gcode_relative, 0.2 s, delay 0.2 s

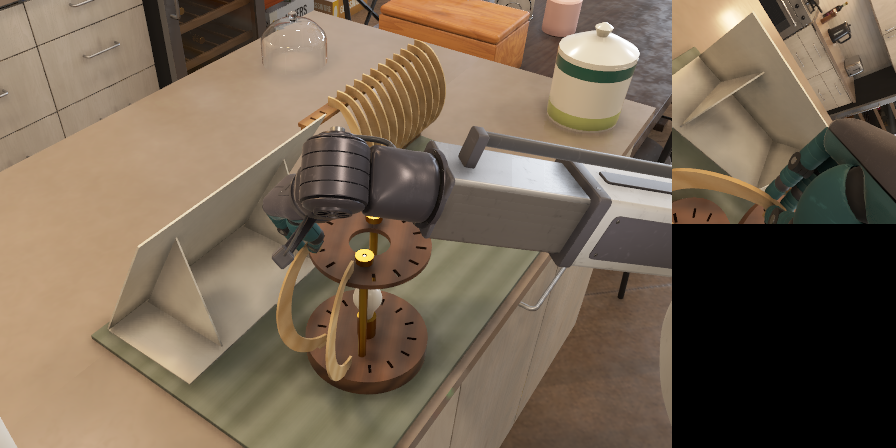R 634 217 1204, -14 -33 -93, 91 -41 0, 0, tips 15 40 122, 24 55 121, 6 55 123, -8 29 64, -17 31 57. Base. Camera 358 812 1776, 28 -72 -64, -93 -36 -1

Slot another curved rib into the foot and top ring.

G91 G1 X-2.8 Y-5.7 Z-5.4 A-0.2 B0.0 C-0.3 S0.0
